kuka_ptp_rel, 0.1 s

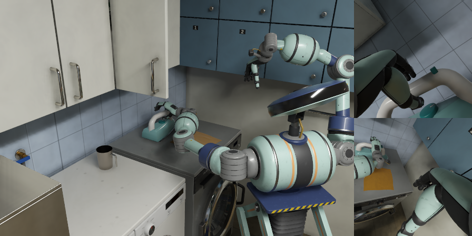R joints 156 14 -96 87 -62 93 -108, 383 24 1288, 0 0 -100, 100 0 0, 96, tips 15 -12 123, 21 106 124, 4 106 125, -13 107 122. L joints 81 23 -78 51 -11 -71 88, 841 367 986, 56 55 -62, -45 -43 -79, 47, tips 15 -14 125, 21 -76 125, 4 -77 125, -12 -77 121. Torso joints 286. Camera -924 664 1716, 90 -20 -39, -22 -98 0

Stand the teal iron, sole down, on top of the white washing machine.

L: PTP_REL {A1 0.02, A2 -0.47, A3 -0.02, A4 -1.34, A5 -0.14, A6 0.84, A7 0.25}
L: GRIP(39.3)
L: SET_thumb({thumb_x 0.0, thumb_y -1.2, thumb_z 0.0})
L: SET_index({index_x 0.0, index_y 1.7, index_z 0.0})
L: SET_middle({middle_x 0.0, middle_y 1.6, middle_z 0.0})
L: SET_ring({ring_x 0.0, ring_y 1.6, ring_z 0.0})
